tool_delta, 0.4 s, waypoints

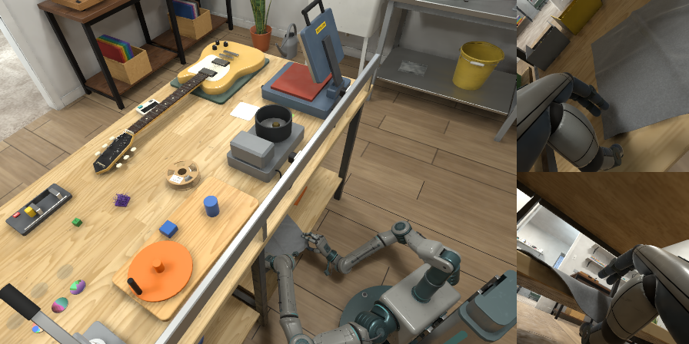R 184 1567 881, -80 31 52, -18 -94 29, 65, tips 15 7 122, 24 88 123, 6 88 123, -9 31 78, -18 32 71. L -5 1517 722, 1 100 -1, 71 -1 -70, 50, tips 15 -15 122, 24 -80 123, 6 -80 123, -9 -32 78, -18 -32 70. Camera 1782, -3 75 66, 100 4 0

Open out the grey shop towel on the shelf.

R503507475500500500484t500511500i500491500m500492500r499500500l501501501 L500500500500500500501t500500500i500500500m500500500r500501499l500500501
